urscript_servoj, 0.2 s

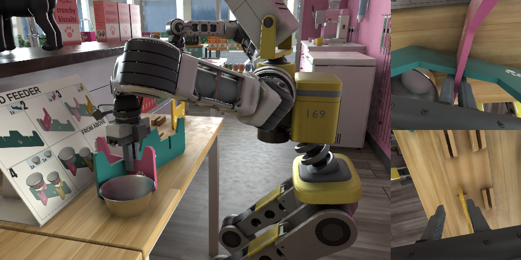R joints 138 53 -123 102 -59 88 -48, 418 -254 193, 1 9 -100, 100 -1 1, 40. L joints 124 52 -125 118 -74 75 41, 381 223 65, -1 1 -100, -28 -96 0, 9. Torso joints 230. Base. Camera 17 911 408, 26 -92 -31, -96 -26 -2
servoj([2.4081, 0.9178, -2.1452, 1.7722, -1.0237, 1.5417, -0.8373]) # right
rq_move(163) # right
servoj([2.1723, 0.9078, -2.1886, 2.0641, -1.2989, 1.3150, 0.7223]) # left
rq_move(235) # left
set_torso([0.230])
set_base([0.000, 0.000, 0.0000])

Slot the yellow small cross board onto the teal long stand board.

servoj([2.3941, 0.9561, -2.1679, 1.7225, -1.1058, 1.6031, -0.9398]) # right
servoj([2.1722, 0.9067, -2.1884, 2.0633, -1.2986, 1.3156, 0.7226]) # left
rq_move(255) # left
